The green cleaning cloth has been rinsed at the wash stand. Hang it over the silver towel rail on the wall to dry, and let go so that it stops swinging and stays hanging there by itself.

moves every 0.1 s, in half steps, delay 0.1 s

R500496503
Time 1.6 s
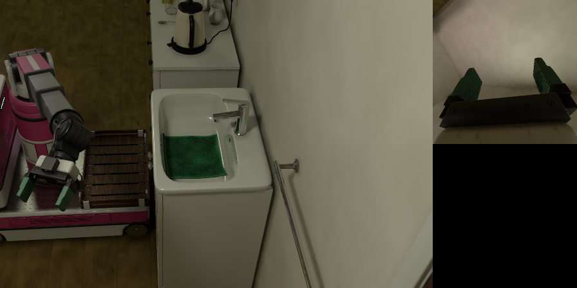C543 R411742447475530408595491472094e412736514

R505502512499500492500
R515508529497500476497
R528518551496500456500
R537528570496500438497
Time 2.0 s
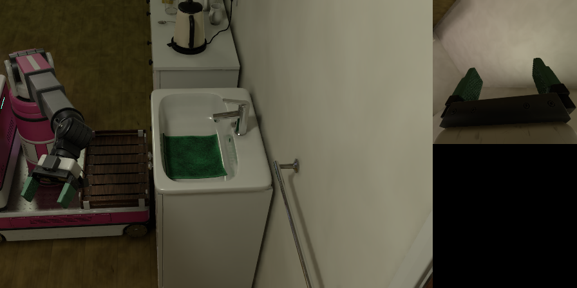C543 R412744451479531407594480472091e412737516

R546536585498502426500
R549538593500502421497
R549540593506504417500
R550540594510506419500
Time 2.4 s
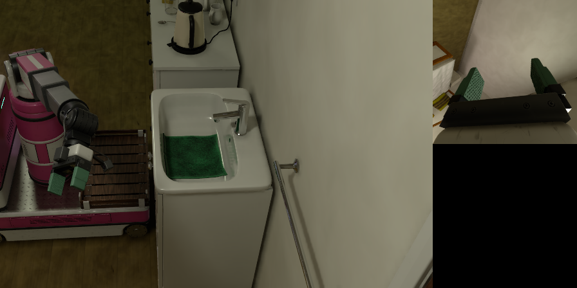C543 R421752468496537407570435471085e412741532

R552540596514508420500
R551540597517508419495
R551540597523510419500
R551540597527512423497
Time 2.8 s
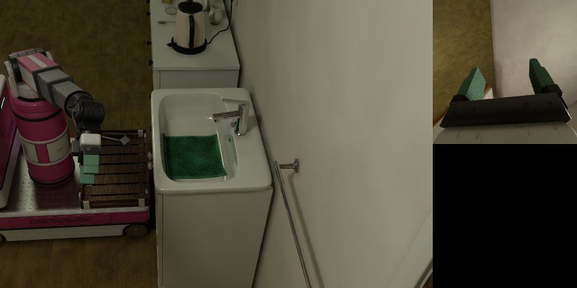C543 R432761487515544411521411460080e413747549

R549540599533514425500
R552542601535514427497
R551542603539516428500
R551542603544518432497
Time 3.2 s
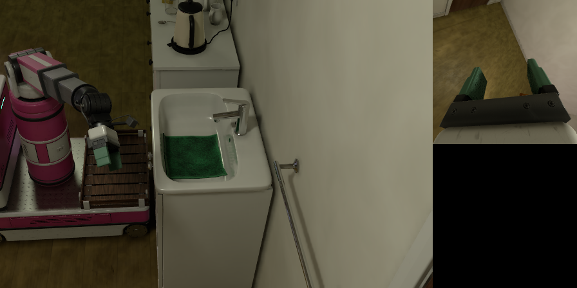C543 R442770508532551420470425441074e414753564

R551542603547522434500
R553544604550524437500
R551544606554524441500
R553544607557524444495
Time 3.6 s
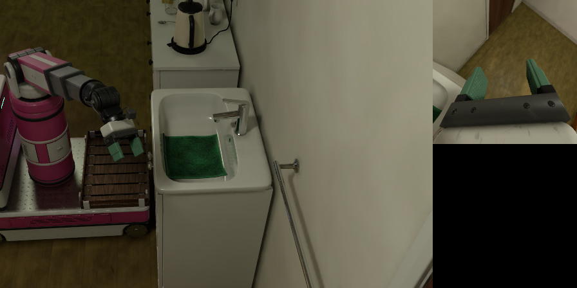C543 R453779529546558432434471431071e416759579

R553544607559528448500
R553544610562530450496
R553544610564532455500
R552546611567534460497
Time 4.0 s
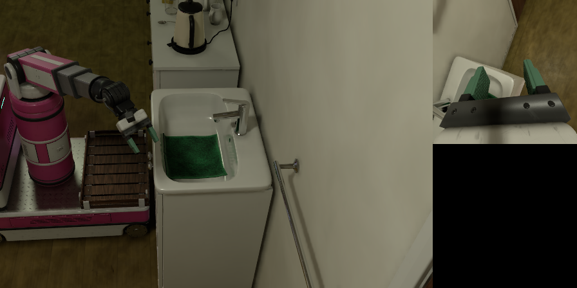C543 R464789551556564448420526446062e420765593

R553548613568536464500
R552548614570536468500
R550548613571538474500
R547550613569540478495
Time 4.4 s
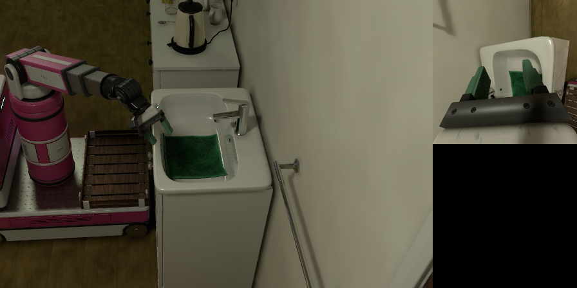C543 R475799575562570466423563490059e426772606

R546554612567540484500
R542556611563540489500
R536556608562540493500
R533558605558540497496
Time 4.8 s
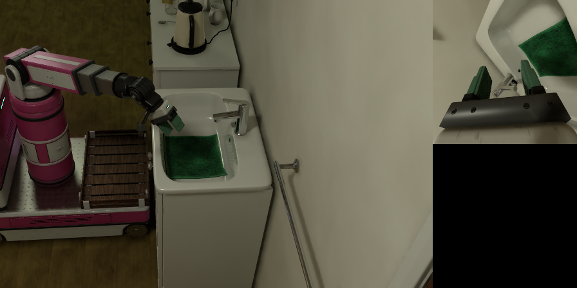C543 R484811598563576482435564542054e433780619

R527562603554538499500
R524564600550536501500
R517566597546534505500
R511568594542532507497
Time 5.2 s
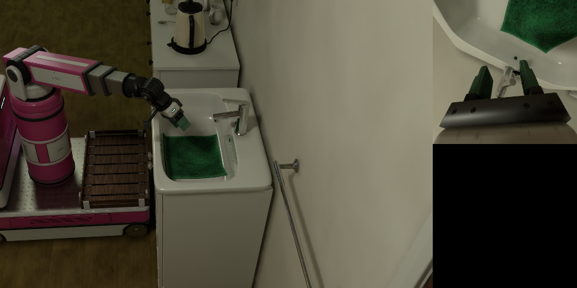C543 R489824619560580495452541577050e438789632

R503572590536532507500
R500574588533530508500
R499572584530528508500
R498570581529526509500
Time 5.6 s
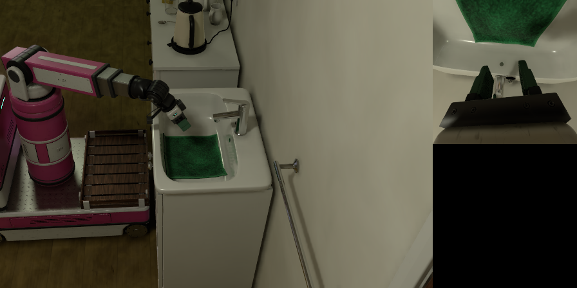C543 R490840637555584503470516594047e441801645

R499558568522522508500
R501542551516516506500
R501524530510510504500
hold
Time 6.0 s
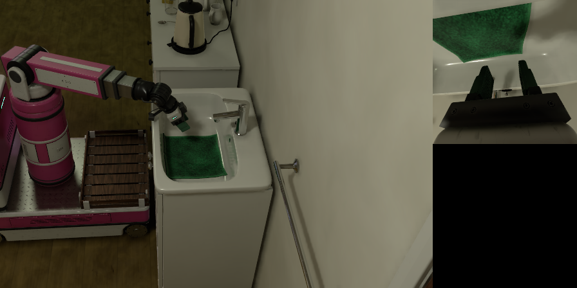C543 R490852651551585508484501599047e441812656

hold
hold
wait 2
R502496501
hold
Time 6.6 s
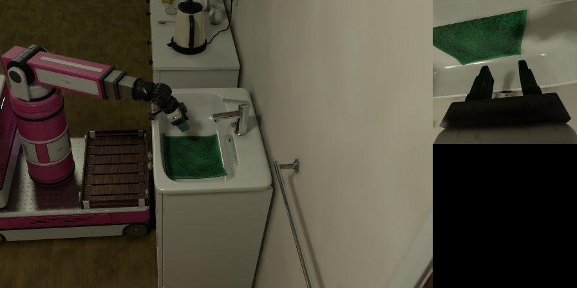C543 R490852651551585508484500599047e441812656

hold
R500502500
R506514500499500504500
R511530499499500507500
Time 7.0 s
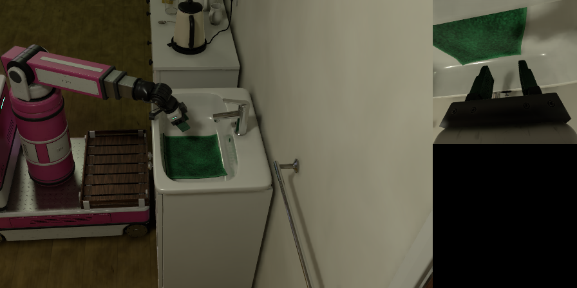C543 R490852651551586508484500599047e442812656

R518550500499500510500
R523566498499502513500
R525572498498502514500
R525572498498500514500
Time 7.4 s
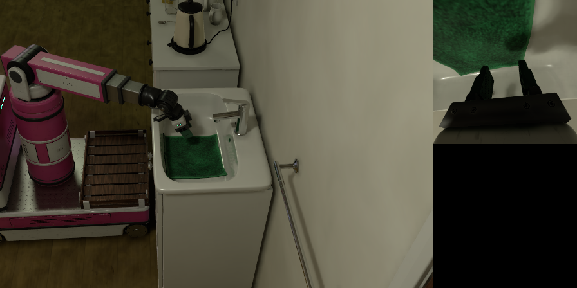C543 R494864651544589507485499599047e447819656

R520564499498500511500
R514556499498500509500
R507542501
R504530501
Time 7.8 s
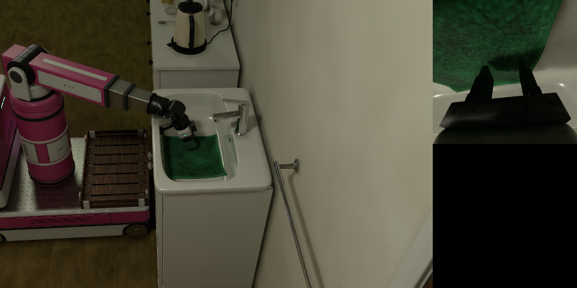C543 R498877650537593506485500599047e455829656

R500514500
R500506500500500500497
R500506500500500500490
hold
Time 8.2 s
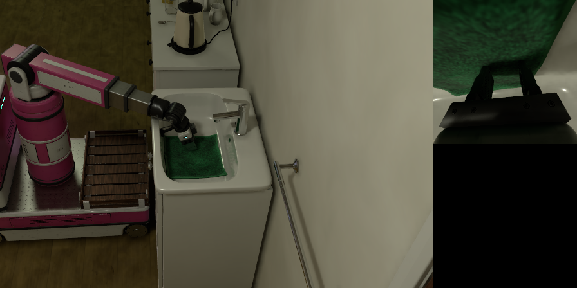C543 R498879650538593506485500599039e456832656

R500506500500500500497
hold
R502506501500500500490
R502506501500500500490
